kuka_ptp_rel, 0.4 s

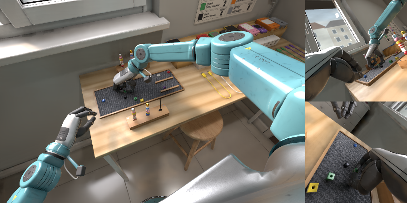R joints 85 31 -96 64 110 -41 -46, 613 -141 3, 0 0 -100, 42 91 0, 2, tips 18 34 106, 19 58 107, 7 44 67. L joints 23 29 -43 102 -35 1 75, 519 21 55, 50 -64 -59, -54 30 -79, 2, tips 15 -38 124, 21 -55 125, 4 -56 125. Torso joints 227. Base. Camera 166 -36 522, 52 -29 -80, -49 -87 0

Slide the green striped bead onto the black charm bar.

R: PTP_REL {A1 1.56, A2 1.09, A3 0.03, A4 2.14, A5 -0.73, A6 -0.88, A7 1.96}
R: GRIP(0.0)
R: SET_middle({middle_x 0.0, middle_y 0.0, middle_z -1.0})
L: GRIP(2.3)
